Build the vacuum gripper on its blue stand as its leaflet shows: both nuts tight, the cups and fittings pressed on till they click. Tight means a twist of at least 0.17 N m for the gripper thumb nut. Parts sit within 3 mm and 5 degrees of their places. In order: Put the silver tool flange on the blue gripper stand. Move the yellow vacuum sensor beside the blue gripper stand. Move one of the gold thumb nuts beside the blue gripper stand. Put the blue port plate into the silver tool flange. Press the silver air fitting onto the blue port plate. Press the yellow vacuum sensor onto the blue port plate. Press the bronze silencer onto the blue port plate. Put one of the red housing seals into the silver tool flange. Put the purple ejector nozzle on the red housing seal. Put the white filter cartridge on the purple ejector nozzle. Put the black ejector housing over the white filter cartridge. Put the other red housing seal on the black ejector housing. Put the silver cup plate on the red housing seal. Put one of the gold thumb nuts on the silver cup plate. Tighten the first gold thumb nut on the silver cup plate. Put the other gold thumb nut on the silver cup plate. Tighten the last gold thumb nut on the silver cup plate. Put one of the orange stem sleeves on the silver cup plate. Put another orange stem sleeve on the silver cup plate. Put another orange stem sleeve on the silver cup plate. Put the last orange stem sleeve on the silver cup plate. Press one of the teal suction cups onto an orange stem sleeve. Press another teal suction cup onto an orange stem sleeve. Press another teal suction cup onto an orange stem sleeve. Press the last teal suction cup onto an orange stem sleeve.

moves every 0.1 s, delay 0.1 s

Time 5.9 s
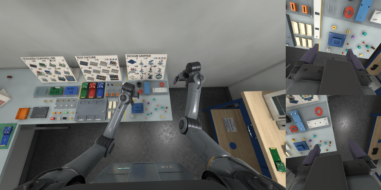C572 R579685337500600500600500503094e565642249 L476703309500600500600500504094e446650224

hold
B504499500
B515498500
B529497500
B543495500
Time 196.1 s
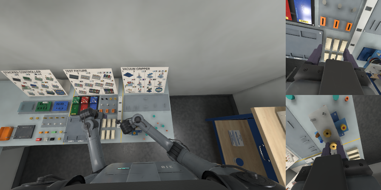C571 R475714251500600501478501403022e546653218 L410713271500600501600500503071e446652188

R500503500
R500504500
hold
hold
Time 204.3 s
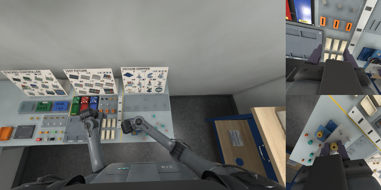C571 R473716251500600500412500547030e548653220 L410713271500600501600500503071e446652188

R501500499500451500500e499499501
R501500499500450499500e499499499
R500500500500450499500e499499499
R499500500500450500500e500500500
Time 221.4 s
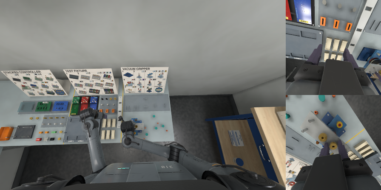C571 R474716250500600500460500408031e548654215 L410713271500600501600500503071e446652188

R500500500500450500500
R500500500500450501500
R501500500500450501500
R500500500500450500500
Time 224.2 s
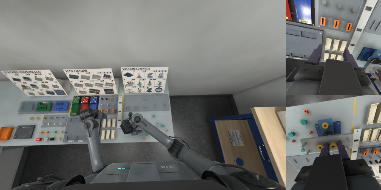C571 R474716250500600500407500463031e547653221 L410713271500600501600500503071e446652188

R500500500500450500500e500500500
R500500499500450500500e500500500
R500500500500452500500e501500500
R500500500500464500500e501500499
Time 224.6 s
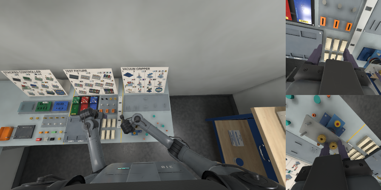C571 R474716251500600500457500410031e547653221 L410713271500600501600500503071e446652188

R500500500500478500500
R500500500500489500500
hold
hold
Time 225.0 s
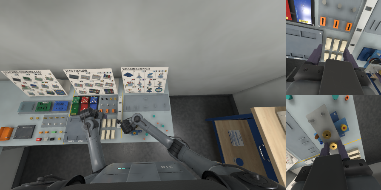C571 R474716251500600500478500403031e547653221 L410713272500600501600500503071e446652188

R500500500500500500481
hold
hold
hold
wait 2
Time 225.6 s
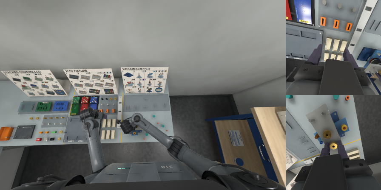C571 R475716251500600500478500403023e547653221 L410713271500600501600500503071e446652188

hold
hold
R500500500500508500500
R500501500500517500500
R500501500500532500500
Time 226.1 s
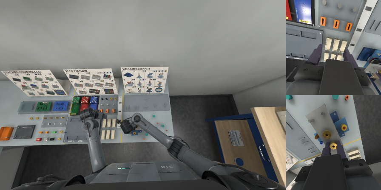C571 R474716251500600500469500405023e547653220 L410713271500600501600500503071e446652188

R500501500500546500500
R500501499500552500500
R500501499500553500500
R500500500500553500500
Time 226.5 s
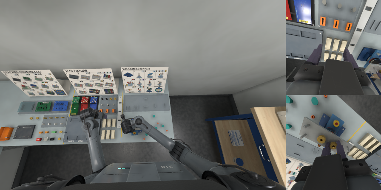C571 R474716250500600500416500446023e551654216 L410713272500600501600500503071e446652188

R500500500500553500500
R500500499500553500500
R499500499500553500500
R499501499500553500500
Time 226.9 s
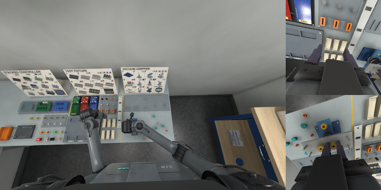C571 R473716251500600500406500534023e554654214 L410713272500600501600500503071e446652188

R499501500500552500500
R500501500500552501500
R500501499500552501500
R500501499500553500500
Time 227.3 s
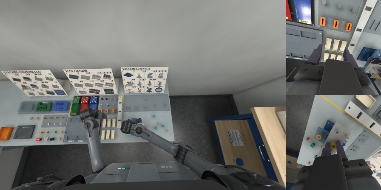C571 R473716251500600500451500587023e556654213 L410713271500600501600500503071e446652188

R499501500500553500500
R499501500499552500500
R499501500500552501500
R499501499500552500500
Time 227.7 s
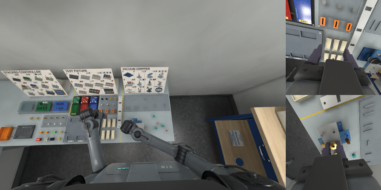C571 R473716252500600500529500596023e555654213 L410713271500600501600500503071e446652188

R499501500500553501500
R499501500500553500500e489499501
R499501500500553500500
R499500500500552501500
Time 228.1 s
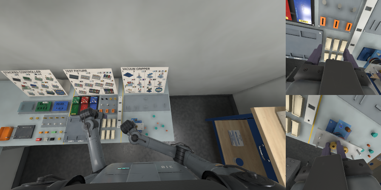C571 R474716252500600500590500544023e551654214 L410713271500600501600500503071e446652188

R500500500500552501500
R499500500500553500500
R500500500500553500500
R500500500500553501500
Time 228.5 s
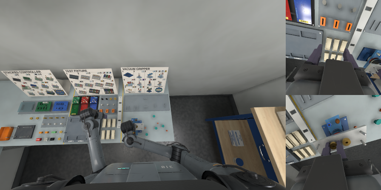C571 R475716252500600501590500457023e546653215 L410713271500600501600500503071e446652188

R500500500500553501500e493499498
R500500500500553500500e500501501
R500500500500554500500e502501502
R500500500499554500500e500500500
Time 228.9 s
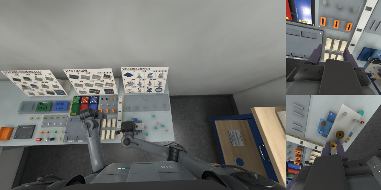C571 R475716251500600501541501409023e545653214 L410713272500600501600500503071e446652188

R500500500500554500500e499500499
R500500499500554500500e500500499
R500500499500552500500e500500499
R501500499500539500500
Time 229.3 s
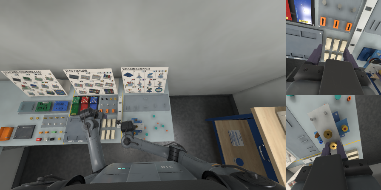C571 R474716251500600500462500407023e545653214 L410713272500600501600500503071e446652188

R500500499500524500500e498500499
R499500500500512500500
hold
hold
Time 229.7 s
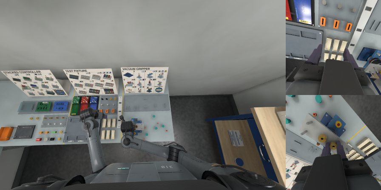C571 R474716250500600500436500423023e544653214 L410713271500600501600500503071e446652188

R500500499500501500514
R500500499500501500508
hold
hold
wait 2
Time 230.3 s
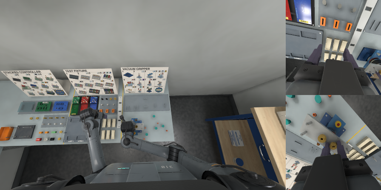C571 R474716250500600500436500424031e544653214 L410713271500600501600500503071e446652188

R500499501
R499495501
R499491500500499500500
R500485500500492500500e514501518
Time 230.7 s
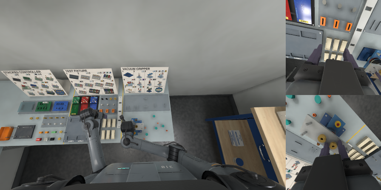C571 R474715250500600500436500424031e545653217 L410713271500600501600500503071e446652188

R500482500500484500500e517501520
R501489501500471500500e513501510
R500496500499459500500
R500500499499454500500
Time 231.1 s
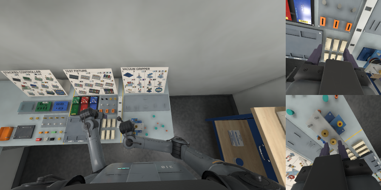C571 R474709251500600500474500404031e551654222 L410713271500600501600500503071e446652188

R501501500500454500500
R500500500500454500500
R500500500500454500500
R500500501500454501500
